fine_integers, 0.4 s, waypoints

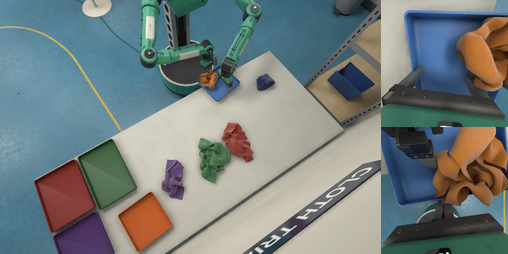R 520 -102 782, 24 3 -97, 13 -99 0, 2. L 665 -85 797, 1 -1 -100, -100 0 -1, 108. Base. Camera 1210 -664 2015, -31 17 -94, 52 85 -1
52050,-10150,78244,-30992,-2087,-3784,172,66546,-8486,79718,-22196,22138,-215,10792,0,0,0

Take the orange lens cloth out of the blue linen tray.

51799,-10166,78832,-30947,-2143,-3764,0,66945,-8245,78141,-21893,21859,-647,10791,-9,-4,-1
